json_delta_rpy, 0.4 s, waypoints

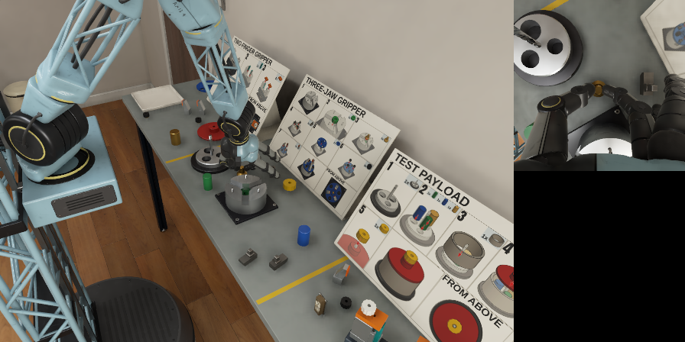R 560 1 41, 21 37 -90, 87 -49 0, 10, tips 0 -19 175, 30 113 166, 0 14 177, -30 114 166. Camera 157 -909 784, 36 71 -61, 90 -45 0

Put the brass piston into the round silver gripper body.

{"arm": {"position": {"x": -0.4, "y": -1.0, "z": 6.9}, "grip": 0.00, "thumb": {"thumb_x": 0.0, "thumb_y": 12.5, "thumb_z": -4.7}, "index": {"index_x": 0.0, "index_y": -13.4, "index_z": 8.3}, "middle": {"middle_x": 0.0, "middle_y": -18.1, "middle_z": -8.1}, "ring": {"ring_x": 0.0, "ring_y": -9.1, "ring_z": 6.7}}}
